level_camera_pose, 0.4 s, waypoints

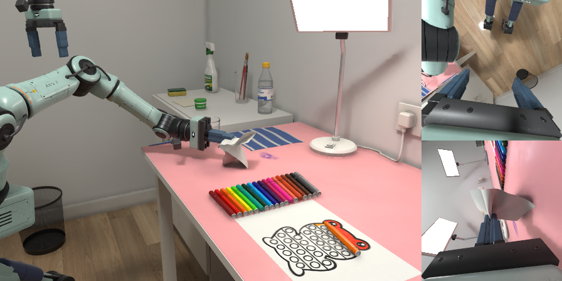R 46 348 1039, 91 7 -42, -7 100 3, 2. L -485 91 1124, 0 100 0, -93 0 37, 94. Camera 425, -1 32 95, 100 3 0
R511587510591507458493600503002 L379523531500600500407500537094

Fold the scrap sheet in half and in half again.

R503588513590512459489599505003
